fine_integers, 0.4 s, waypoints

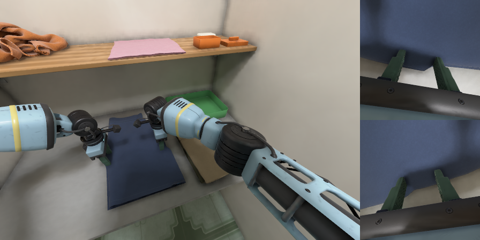R 587 71 825, -1 3 -100, 96 28 0, 52. L 522 295 822, 0 -4 -100, -96 -28 1, 52. Base. Head -3 42. Camera 195 -4 1323, 74 -4 -67, -5 -100 0
58708,7130,82482,-18627,-24954,-318,5205,52159,29534,82241,24872,-18722,371,5184,0,0,0,-509,7340

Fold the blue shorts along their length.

58724,7108,81606,-18628,-24951,-320,5205,52150,29571,81426,24873,-18717,374,5186,-9,-9,-1,-526,7342
